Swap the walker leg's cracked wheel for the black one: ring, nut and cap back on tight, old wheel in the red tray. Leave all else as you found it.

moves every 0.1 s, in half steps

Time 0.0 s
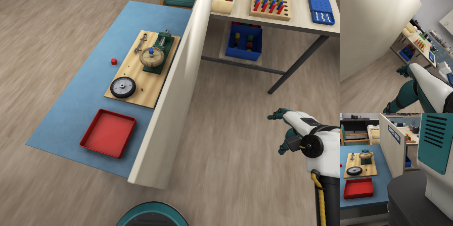C563 R586621294500600500505500600096t515488623i521606624m504606625r487607622l472604602e559586195

R498496498
R498488500
R498476500500502500500
R497452504
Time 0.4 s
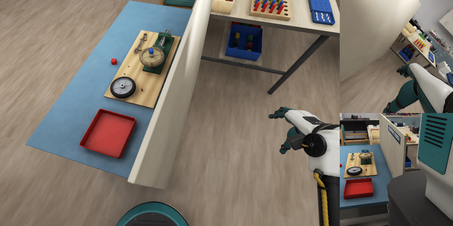C563 R586618294500600500505500600096t515488623i521606624m504606625r487607622l472604602e559585196

R499430506500504500500
R499430506500504500500
R498448502500504500500
R498470500
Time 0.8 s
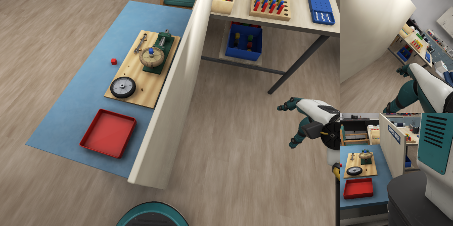C563 R586606295500600500508500600096t515488623i521606624m504606625r487607622l472604602e561582198

hold
R498494500
hold
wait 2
R496496497
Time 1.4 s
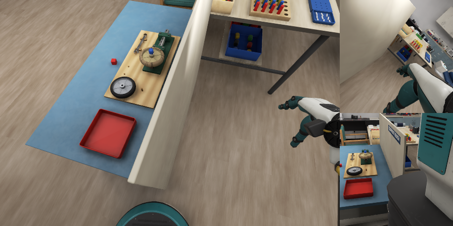C563 R586605295500600500508500600096t515488623i521606624m504606625r487607622l472604602e561582199

R495494495
hold
R498494498
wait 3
B500502499
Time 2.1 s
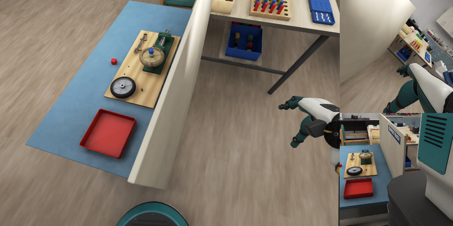C563 R586605295500600500508500600096t515488623i521606624m504606625r487607622l472604602e561582199

B499505497
B498509494
B497512491
B497516489
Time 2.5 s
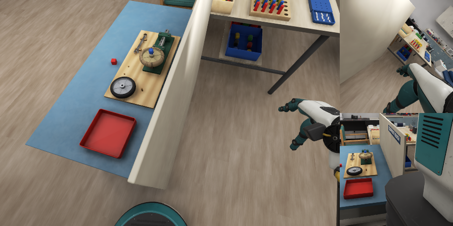C563 R584605293500600500510500600096t515488623i521606624m504606625r487607622l472604602e558582197

B496520487
B495524484
B495528481
B495532479
